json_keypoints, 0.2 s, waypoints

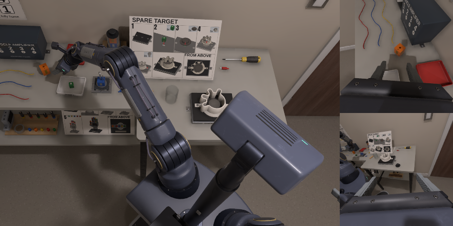R 356 -296 343, 36 81 -46, 88 -45 -11, 110. L 52 885 99, -31 59 -74, 89 46 0, 56. Base. Camera -274 3 1236, 40 28 -87, 69 -72 9
{"right": {"points": [312.2, -392.9, 398.0, 298.1, -266.0, 349.8, 413.1, -325.0, 336.1]}, "left": {"points": [89.3, 813.6, 188.6, 85.9, 902.1, 99.1, 18.3, 867.0, 99.4]}, "base": [0.0, 0.0, 0.000]}

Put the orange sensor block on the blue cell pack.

{"right": {"points": [312.2, -393.0, 397.9, 298.1, -266.0, 349.8, 413.2, -325.0, 336.1]}, "left": {"points": [70.8, 816.0, 177.7, 79.6, 909.2, 93.5, 7.4, 884.8, 93.5]}}
